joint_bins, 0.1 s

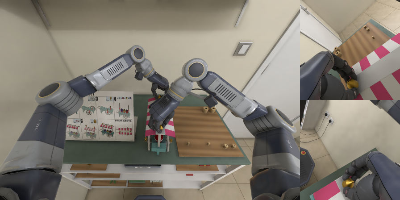R joints 32 85 -63 98 118 -93 -47, 355 -44 253, 0 0 -100, -49 87 0, 9, tips 12 34 124, 25 57 125, 5 60 125, -10 43 56, -22 41 51. L joints 11 96 -77 56 115 -78 -47, 541 -53 252, 0 -1 -100, 5 100 -1, 13, tips 15 -31 124, 24 -59 125, 7 -59 125, -11 -42 56, -22 -42 51. Torso joints 537. Base. Head 0 41. Camera 118 0 606, 75 0 -66, 0 -100 0

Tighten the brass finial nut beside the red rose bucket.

131 127 125 132 126 134 133 0 129 128 128 128 128 128 128 127 127 128 128 128 128 128 128 129 126 127 129 127 130 128 1 128 128 128 128 128 128 128 128 128 128 128 128 128 128 128 132 128 128 128 128 128
